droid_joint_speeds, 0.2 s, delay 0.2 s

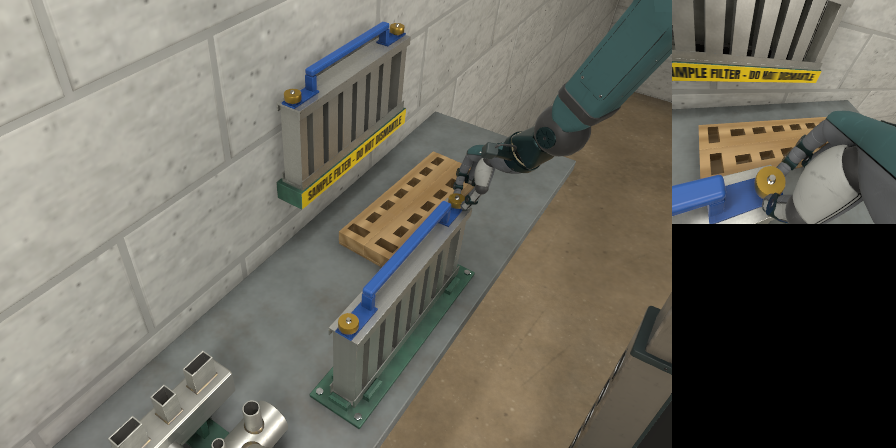R joints 109 30 128 -15 35, -73 -478 197, 30 -20 -93, -72 -69 -9, 9, tips 13 32 123, 16 67 125, 7 45 63. Torso joints 803. Base. Camera 695 -213 844, -61 -42 -67, -58 82 0

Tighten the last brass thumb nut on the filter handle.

[0.01, -0.01, 0.01, 0.00, -0.01, 0.74, 0.004, -0.060, 0.005, -0.003, 0.044, 0.002, 0.000, -0.005, 0.020, 0.000, 0.001, 0.000, 0.00]
